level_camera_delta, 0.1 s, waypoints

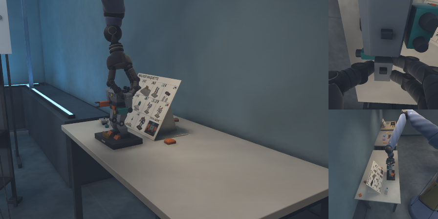R -162 208 1286, 22 93 -30, 82 -1 57, 24, tips 0 -24 176, 15 22 178, -15 22 178. Base. Camera 437, 0 21 98, 100 0 0

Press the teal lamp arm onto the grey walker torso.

R499506501502499500485t500526489i500479492m500480492 B499500500
